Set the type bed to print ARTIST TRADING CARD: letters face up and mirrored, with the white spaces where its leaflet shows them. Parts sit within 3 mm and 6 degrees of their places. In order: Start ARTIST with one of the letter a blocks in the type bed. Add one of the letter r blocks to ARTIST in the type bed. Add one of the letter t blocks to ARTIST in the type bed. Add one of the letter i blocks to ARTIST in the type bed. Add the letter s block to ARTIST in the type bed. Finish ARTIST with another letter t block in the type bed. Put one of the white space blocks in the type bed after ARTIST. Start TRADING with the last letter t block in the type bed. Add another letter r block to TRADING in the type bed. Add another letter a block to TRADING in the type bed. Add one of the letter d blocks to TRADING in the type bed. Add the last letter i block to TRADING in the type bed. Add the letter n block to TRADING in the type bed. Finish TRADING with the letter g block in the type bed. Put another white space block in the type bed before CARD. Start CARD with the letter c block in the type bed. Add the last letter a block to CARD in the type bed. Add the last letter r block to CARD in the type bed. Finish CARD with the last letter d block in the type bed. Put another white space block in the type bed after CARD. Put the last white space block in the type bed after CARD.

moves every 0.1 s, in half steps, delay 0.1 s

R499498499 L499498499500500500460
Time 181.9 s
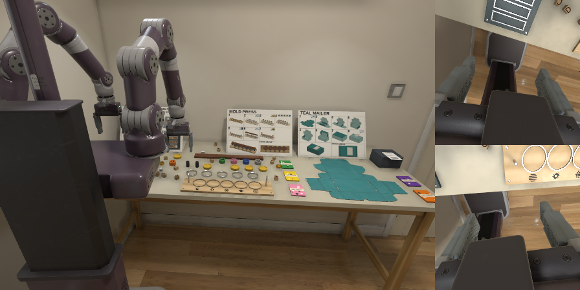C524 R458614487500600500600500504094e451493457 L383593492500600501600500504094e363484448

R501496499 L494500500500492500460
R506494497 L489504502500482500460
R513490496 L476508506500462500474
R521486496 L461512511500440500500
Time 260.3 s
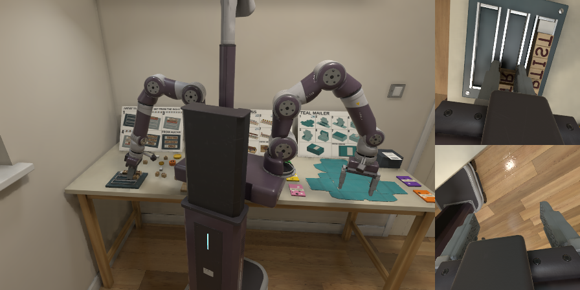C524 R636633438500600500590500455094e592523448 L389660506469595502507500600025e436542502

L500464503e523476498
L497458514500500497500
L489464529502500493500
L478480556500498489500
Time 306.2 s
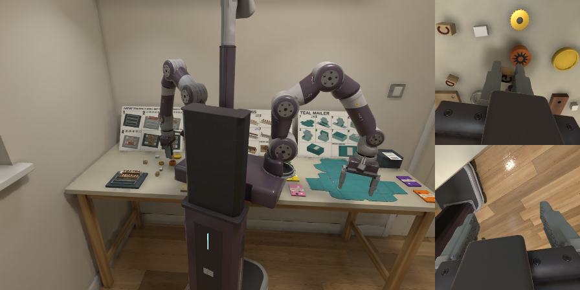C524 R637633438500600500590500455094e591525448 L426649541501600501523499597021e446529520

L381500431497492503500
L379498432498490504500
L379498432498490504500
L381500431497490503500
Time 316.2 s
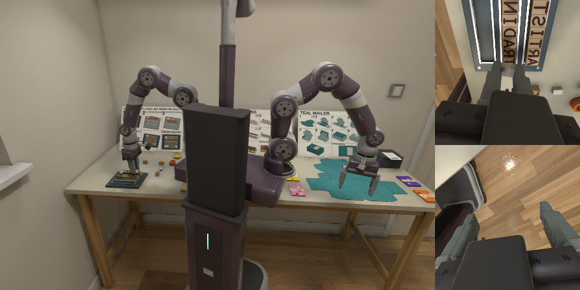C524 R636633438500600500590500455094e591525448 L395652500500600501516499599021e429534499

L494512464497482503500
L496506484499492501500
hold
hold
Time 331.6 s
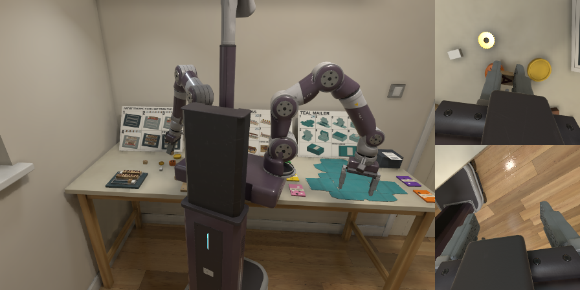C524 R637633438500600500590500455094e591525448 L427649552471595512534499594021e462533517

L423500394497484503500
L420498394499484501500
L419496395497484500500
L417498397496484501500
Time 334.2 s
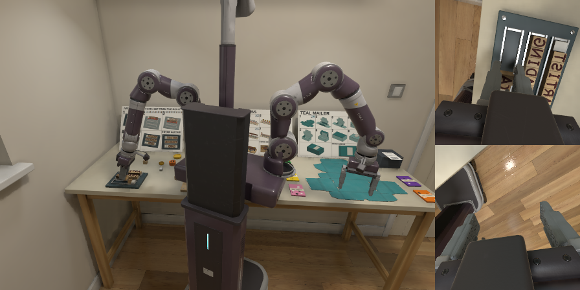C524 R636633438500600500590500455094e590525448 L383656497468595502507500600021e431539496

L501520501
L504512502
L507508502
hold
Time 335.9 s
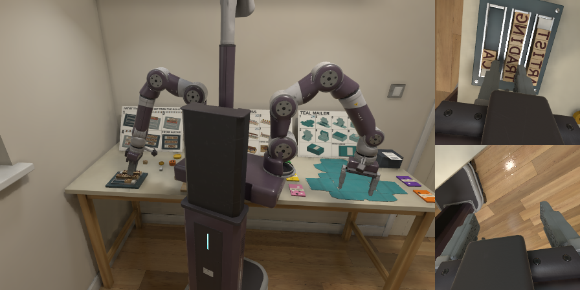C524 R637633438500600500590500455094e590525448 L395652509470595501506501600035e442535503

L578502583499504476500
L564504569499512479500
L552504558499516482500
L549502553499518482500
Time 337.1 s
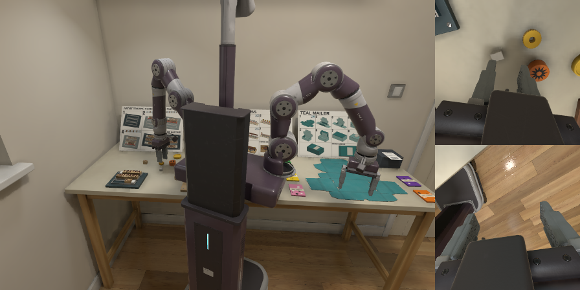C524 R636633438500600500590500455094e590525448 L426653543499600500558501581035e442528530

L588500591500594500500e568504555
L589498592501596499500e568504555
L587500593500598497500e565508552
L586500592500596497500
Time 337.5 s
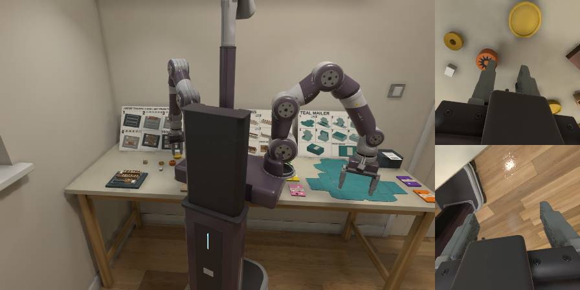C524 R637633439500600500590500455094e591524448 L446653563498600499597502522035e457530542

L586500592501596499500
L586500592501594499500
L586498592500594497500
L586498592502596496500
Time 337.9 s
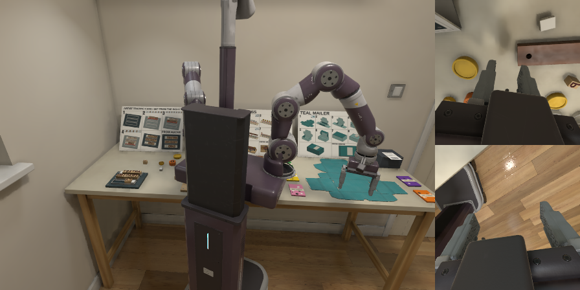C524 R637633439500600500590500455094e591525448 L465653583498600499587501452035e471534551

L585500591503596497500
L586500592501596499500
L587500593501596499500
L583502592501594499500
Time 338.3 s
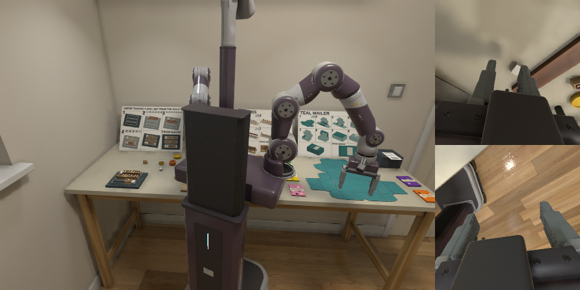C524 R637633439500600500590500455094e591525448 L484653603499600500533500406035e483542559

L575510583501586499500
L561516569501572499500
L541516547503550497500
L523512528503528497500
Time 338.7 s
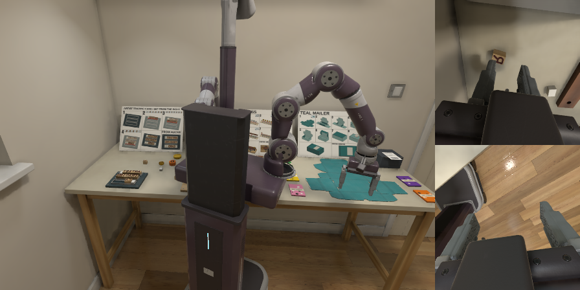C524 R637633439500600500590500455094e591525448 L498656618499600500479499402035e491554566

L508506512503512500500
hold
hold
hold
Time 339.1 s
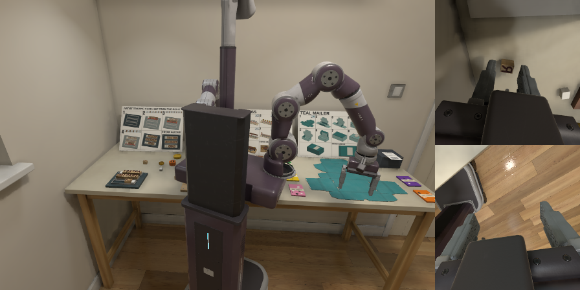C524 R637633439500600500590500455094e591525448 L499657620499600501474500403035e492556566

hold
hold
L496498498
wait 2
L499502499
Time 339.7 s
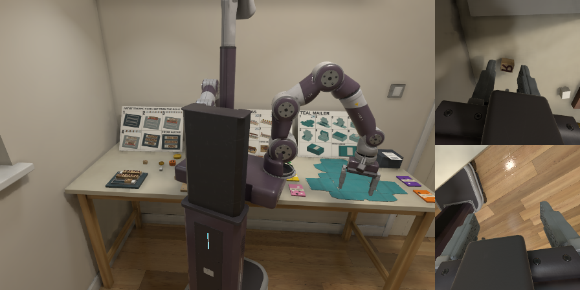C524 R637633439500600500590500455094e591525448 L499657620499600501474500403035e491556566

L497514497
L497524497500502500500
L499524499
L499518499
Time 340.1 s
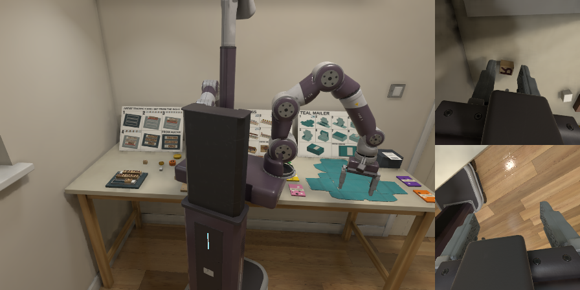C524 R637633439500600500590500455094e591525448 L499661620499600500473500404035e491558568

L499512499
L500504500501500499500
hold
L499498499
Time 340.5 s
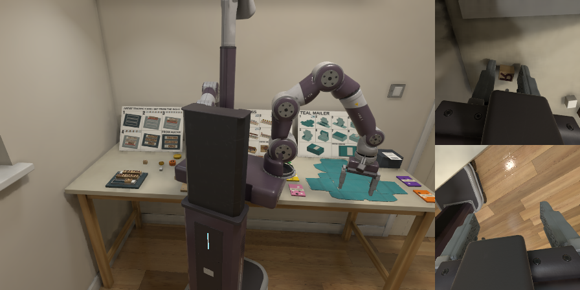C524 R637633439500600500590500455094e591525448 L499663620499600501473501404035e491559568

L499498499500500500483
hold
hold
L499498499500500500495
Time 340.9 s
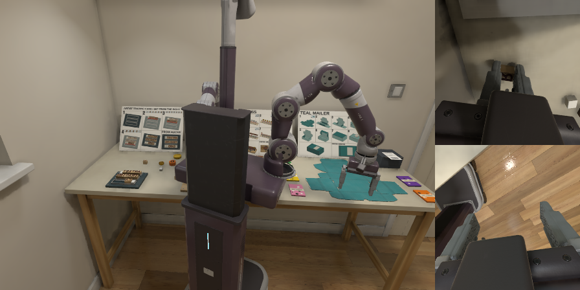C524 R637633439500600500590500455094e591525448 L499663620499600501473501404021e491559568

L499492499
L499456499
L500422497
L500442497
L500480497
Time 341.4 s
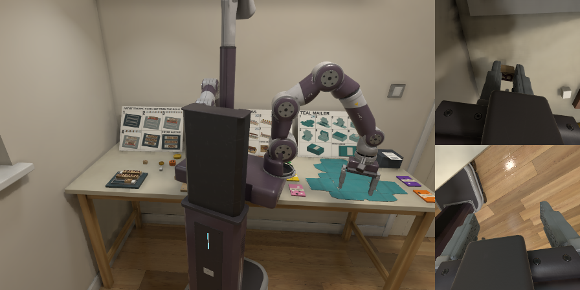C524 R637633439500600500590500455094e591525448 L499653620499600502473501404021e491552565

hold
hold
L486490488500492500500
L474480472500480500500
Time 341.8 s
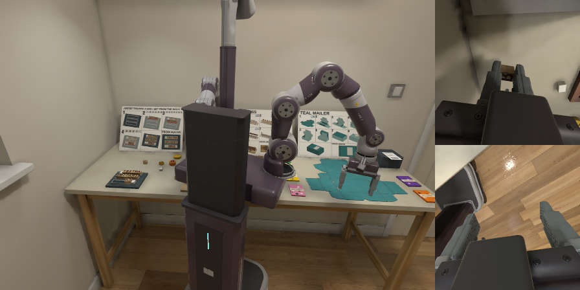C524 R637633439500600500590500455094e591525448 L499652619499600501474500403021e490551564

L454484450500462500500
L433494431500448500500
L421498418499438499500
L414498411497430500500
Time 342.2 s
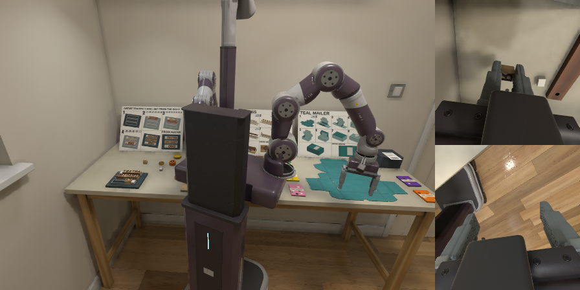C524 R637633439500600500590500455094e591525448 L487650607500600502506502400021e483541558

L411498408499428501500
L411498408499430501500
L411500408497430500500
L411500408499428501500
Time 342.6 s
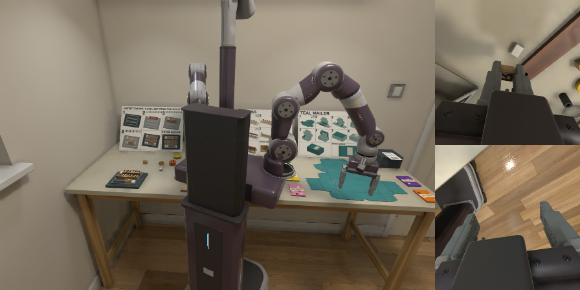C524 R637633439500600500590500455094e591525448 L468650588500600502557501418021e471532549

L410500406499428501500
L410498406497428500500
L410498406499428501500
L410500406497428503500
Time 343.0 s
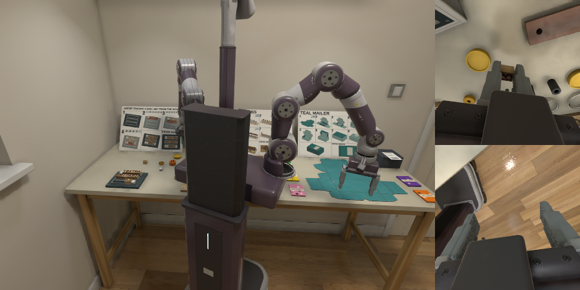C524 R637633439500600500590500455094e591525448 L448650567501600502592500460021e458528540

L411500408496428501500
L411500408497428500500
L410500406499428501500
L410498406497428503500
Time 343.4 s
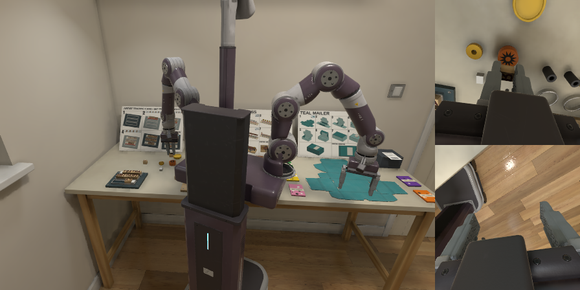C524 R637633439500600500590500455094e591525448 L428650547501600501599499514021e444527527

L411498408497428503500
L411500408497428503500
L411500408496428501500
L410500409497428500500
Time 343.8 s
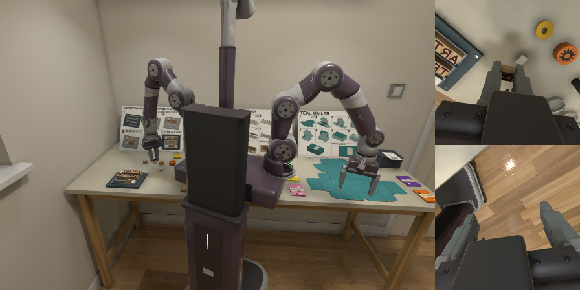C524 R636633438500600500590500455094e591525448 L409650527500600501577499564021e433528514

L410500409499428501500
L411500408497430503500
L418506415497436503500
L430514428499444501500
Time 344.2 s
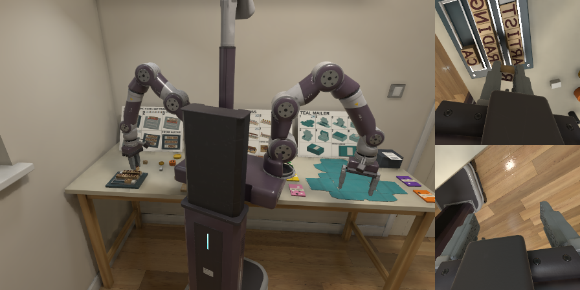C524 R636633438500600500590500455094e591525448 L389650507500600501533499594021e424533501

L451518450499460501500
L470514471497476503500
L485506487499488501500
hold
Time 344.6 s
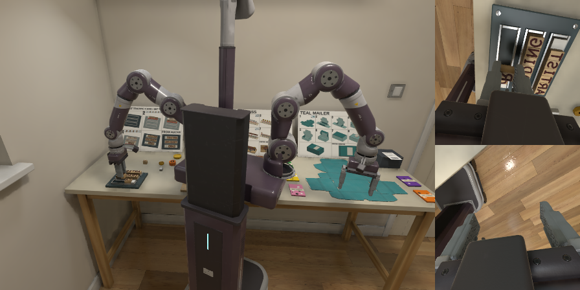C524 R636633438500600500590500455094e591525448 L380653497499600500508500600021e419538497

hold
hold
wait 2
L506500503
hold
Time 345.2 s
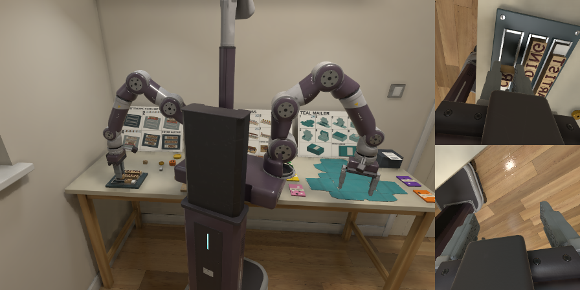C524 R636633438500600500590500455094e591525448 L380653497499600500507500600021e419538497

hold
hold
L501512501
L501524501
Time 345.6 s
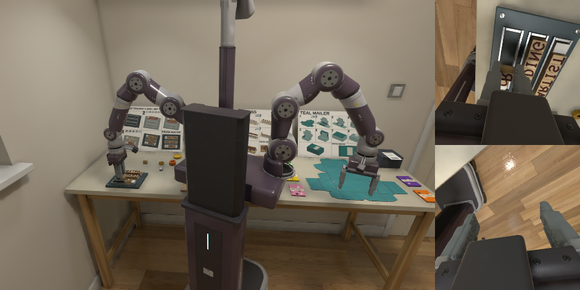C524 R636633438500600500590500455094e591525448 L380654497499600500507500600021e419539497

L501526501499500501500
L501522501
L504514502
L508508500
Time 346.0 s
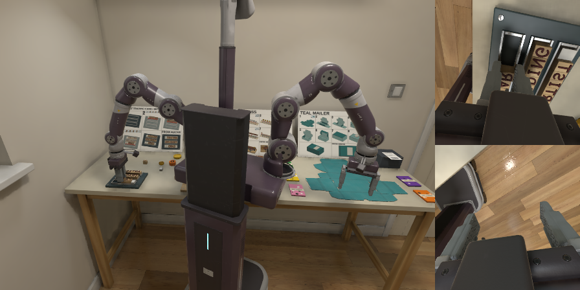C524 R636633438500600500590500455094e591525448 L380660497499600500507500600021e416542497

hold
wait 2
L501498501500500500515
L501498501500500500504
L501488501
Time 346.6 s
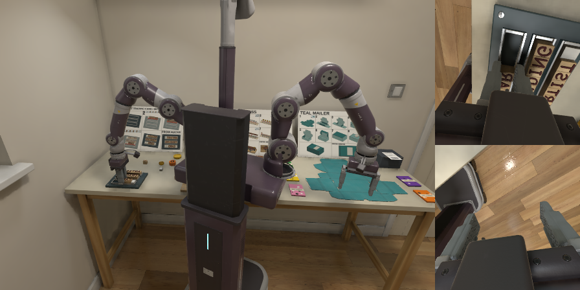C524 R636633438500600500590500455094e591525448 L381660497499600500507500600021e416542497

L501470501
L508462506500502500500
L519468512500504500500
L537482525500508500500
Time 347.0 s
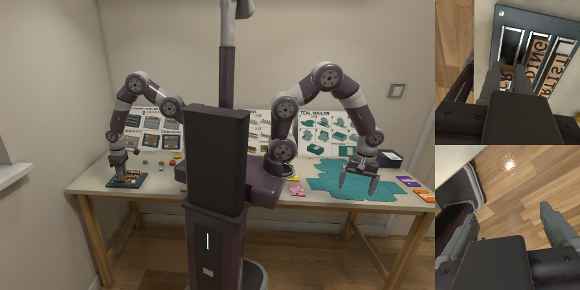C524 R636633438500600500590500455094e591525448 L382654498499600500508500600025e420537498

L559492543499514499500
L576498555499520499510
L588500562501522499500
L594500565501522499500
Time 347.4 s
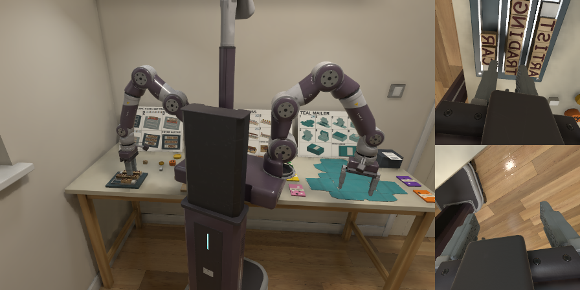C524 R636633438500600500590500455094e591525448 L396653508499600499520501598035e427532505

L598498567501524499500
L595498567501524499500
Re500498500 L595500567501522499500e551490551
L595500567501522499500
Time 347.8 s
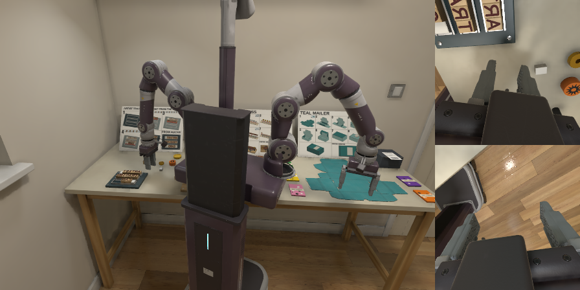C524 R636633438500600500590500455094e591524448 L417653522498600500537501593035e437528517

L595500567500524497500
L591500562500524497500
L583500557501520499500
L564500545501514499500
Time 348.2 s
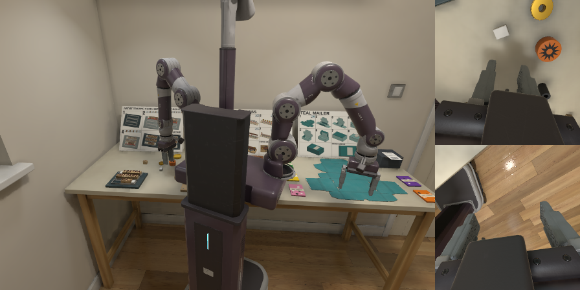C524 R637633439500600500590500455094e591524448 L437653536499600500552501585035e449527528

L543500528501510499500
L522500515501506499500
L510500507
hold
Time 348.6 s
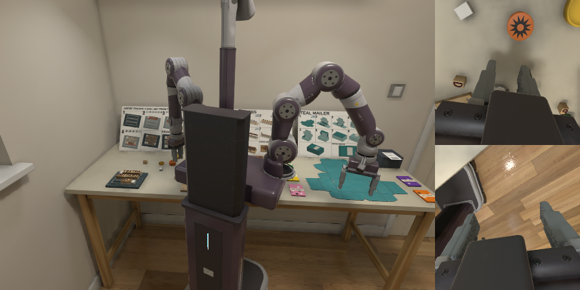C524 R637633439500600500590500455094e591524448 L445653542499600501558500582035e453527531

hold
hold
hold
hold
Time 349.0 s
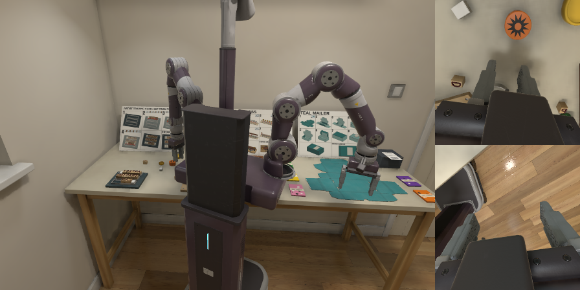C524 R637633438500600500590500455094e591524448 L445653542499600501558500582035e453527531

L497500500
hold
hold
hold
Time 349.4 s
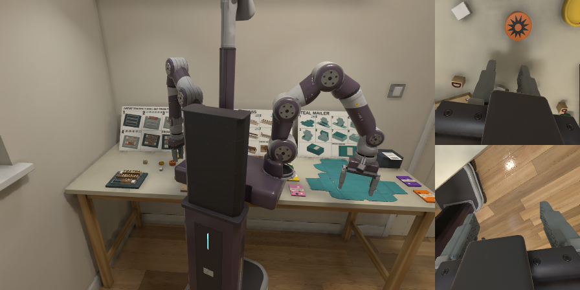C524 R637633438500600500590500455094e591524448 L445653542499600501558500582035e453527531

B497498500
B487491500
B474483500
B463476500
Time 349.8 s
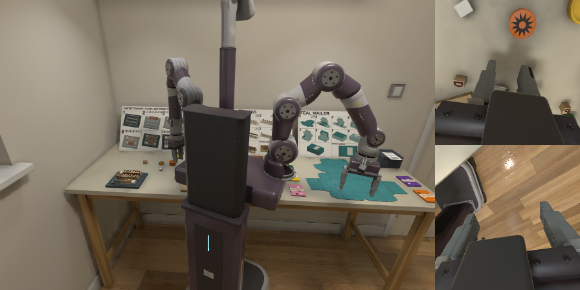C524 R637633433500600499590500456094e592524441 L445654537500600500558500582035e454527525

B458472500
B459473499
L501500504 B465477499
B476484500
